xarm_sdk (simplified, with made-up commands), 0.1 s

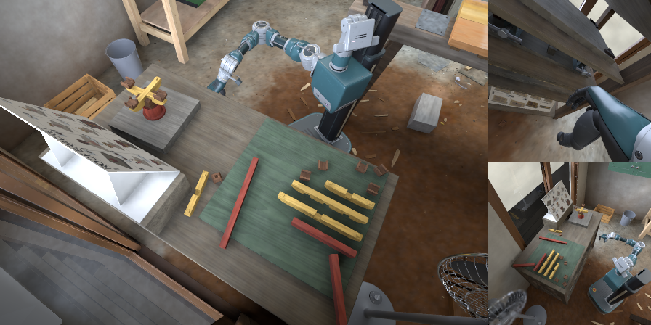R 537 -316 599, 0 0 -100, 99 13 0, 55, tips 15 12 124, 24 82 125, 6 82 125, -10 40 66, -21 39 60. Base. Camera 878 593 1707, -23 -41 -88, -87 49 0
arm.set_servo_cartesian([536.8, -315.7, 598.6, -179.9, 0.1, 97.5])
arm.set_gripper_position(490)
arm.move_thumb(14.7, 11.5, 124.2)
arm.move_index(24.1, 81.6, 125.2)
arm.move_middle(6.3, 82.2, 125.2)
arm.move_ring(-9.9, 40.0, 65.9)
arm.move_little(-21.0, 39.4, 59.6)
base.move(0.0, 0.0, 0.0)

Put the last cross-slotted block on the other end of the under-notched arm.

arm.set_servo_cartesian([537.0, -315.1, 577.7, -179.9, 0.1, 97.5])
arm.move_thumb(14.7, 11.6, 124.2)
arm.move_index(24.1, 81.8, 125.2)
arm.move_ring(-10.0, 40.0, 66.0)
arm.move_little(-21.5, 39.5, 58.9)
base.move(-0.1, -0.1, 0.0)
